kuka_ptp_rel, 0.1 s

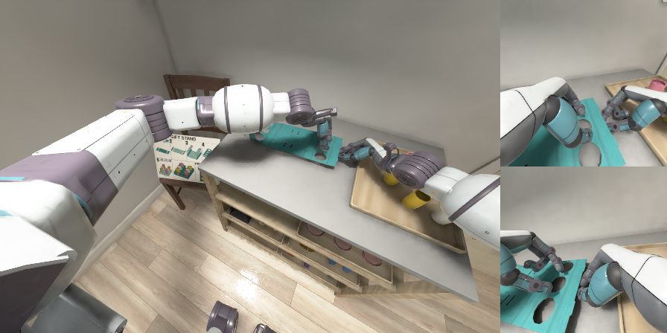R joints 92 58 -85 104 -134 24 -89, 785 -148 859, 10 71 -70, 99 -15 0, 0, tips 21 45 153, 24 70 155, 9 54 93. L joints 97 34 -80 99 50 -49 76, 793 -75 900, -6 -50 -86, -99 11 0, 20, tips 21 -30 153, 23 -85 155, 9 -55 92. Torso joints 430. Base. Head 22 52. Camera 208 28 1376, 57 23 -79, 38 -93 0

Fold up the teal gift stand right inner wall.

L: PTP_REL {A1 -0.58, A2 -0.20, A3 -0.04, A4 -0.27, A5 -0.61, A6 0.31, A7 0.09}
L: GRIP(22.6)
